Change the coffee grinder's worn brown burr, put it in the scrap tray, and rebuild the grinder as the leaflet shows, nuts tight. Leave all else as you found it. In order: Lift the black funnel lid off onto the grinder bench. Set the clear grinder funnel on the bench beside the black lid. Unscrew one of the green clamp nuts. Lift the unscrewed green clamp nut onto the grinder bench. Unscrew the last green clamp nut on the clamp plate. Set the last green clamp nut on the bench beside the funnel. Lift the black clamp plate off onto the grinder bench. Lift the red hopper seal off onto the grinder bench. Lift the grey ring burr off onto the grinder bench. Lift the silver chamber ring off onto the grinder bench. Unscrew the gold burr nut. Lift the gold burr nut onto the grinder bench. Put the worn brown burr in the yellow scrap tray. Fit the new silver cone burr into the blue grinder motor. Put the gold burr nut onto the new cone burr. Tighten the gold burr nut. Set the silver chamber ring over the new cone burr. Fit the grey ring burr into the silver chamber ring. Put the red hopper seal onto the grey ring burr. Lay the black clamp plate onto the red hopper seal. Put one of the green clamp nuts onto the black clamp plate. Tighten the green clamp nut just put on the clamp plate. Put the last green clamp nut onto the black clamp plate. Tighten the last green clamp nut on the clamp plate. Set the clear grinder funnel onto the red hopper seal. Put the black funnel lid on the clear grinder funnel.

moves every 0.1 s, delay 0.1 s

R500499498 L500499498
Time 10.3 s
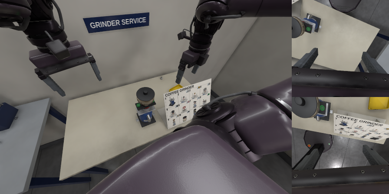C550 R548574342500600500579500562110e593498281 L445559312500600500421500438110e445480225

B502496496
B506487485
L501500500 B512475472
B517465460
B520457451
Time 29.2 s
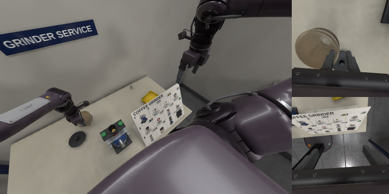C551 R548574341500600500579500562110e594498280 L395656321500600500558500418028e404554255

L533459480500515500500
L539462477500516500500
L541466475500517500500
L543472474499517500500
L546477473499516499500
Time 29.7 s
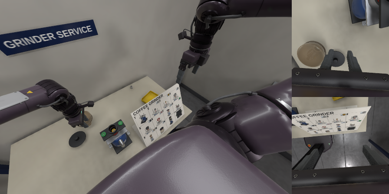C550 R548574341500600500579500562110e594498280 L414636310499600501531501405033e396537245

L546483474499516499500
L544488474499515500500
L539493478500513500500
L530498483500510499500
L520501487499507499500
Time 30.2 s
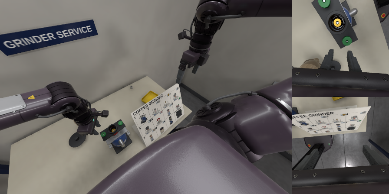C550 R548574342500600500579500562110e594498281 L437629298499600500504500400033e396530243

L513501491499504499500
L507501495500502500500
hold
hold
L500499499
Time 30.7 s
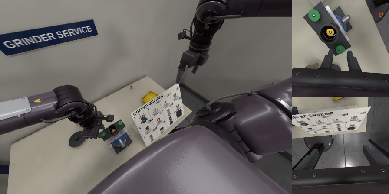C550 R548574342500600500579500562110e594498281 L442629295500600500498500400033e397531245

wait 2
L500507499
L500514499
L500516498
L500515498500499500467
L500509498
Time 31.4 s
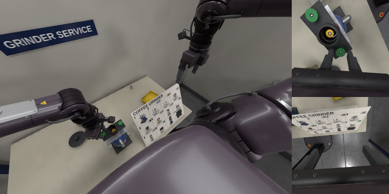C550 R548574342500600500579500562110e594498281 L442634295500600499498499400033e397533246

hold
hold
hold
hold
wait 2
L500499499501477500500e498503499
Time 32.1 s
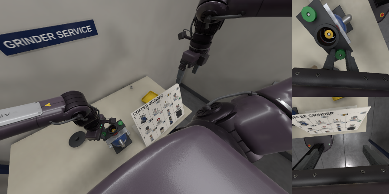C550 R548574341500600500579500562110e594498280 L443637295500600499499499400024e398535247

L500499499501453500500
L500499499501444500500
L500499499501443500500e498506499
L500499499501443500500e500500500
L500499499501443500500e500501500
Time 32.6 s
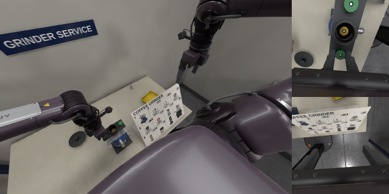C550 R548574341500600500579500562110e594498280 L443637295500600499577499436024e396538246

L500499498500443501500e500498500
L500499498500443501500
L499499498500444501500e501499501
L499499498500444501500
L500499498500443501500e502498502
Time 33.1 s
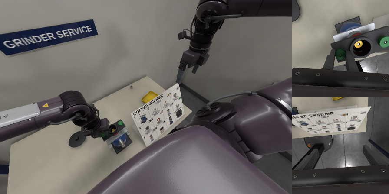C550 R548574341500600500579500562110e594498280 L443637295501600500593499537024e396539246

L500499498500443501500e502498502
L500499498500443501500e503499503
L500499498499443500500e503499503
L500499498499444500500
L500499498500444500500e502499502
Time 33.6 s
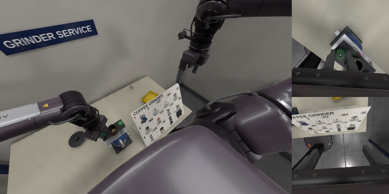C550 R548574341500600500579500562110e594498280 L443636295500600500512500599024e396538246

L499499498500444500500
L499499498499444500500e501498501
L499499498499443500500e502499502
L500499498500443500500e502499502
L500499498500443500500e501500501
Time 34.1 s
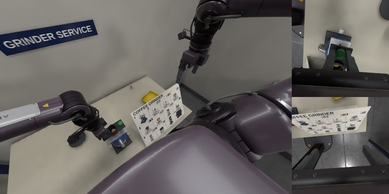C550 R548574341500600500579500562110e594498280 L442636295500600500418500558024e396538246

L500499498500447500515
L500499498500467500508
L500499498500489500500
hold
L500499498500500500500
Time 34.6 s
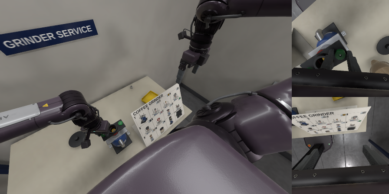C550 R548574341500600500579500562110e594498280 L443636295500600500400500500038e395540245

hold
L500499499500504500500
L500498499500525500500e503491502
L499497499500547500500
L499496499500558500500e506483502
